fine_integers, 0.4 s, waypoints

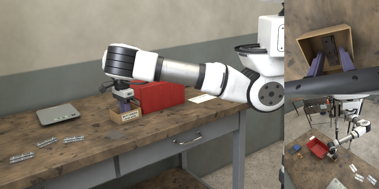R 728 -261 16, 0 0 -100, 76 -65 0, 35. Camera 342 683 413, 29 -91 -29, -96 -28 -9
72828,-26063,1624,-28538,-13107,-17,3475

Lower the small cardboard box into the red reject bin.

72741,-26321,4704,-28540,-13112,-29,3775
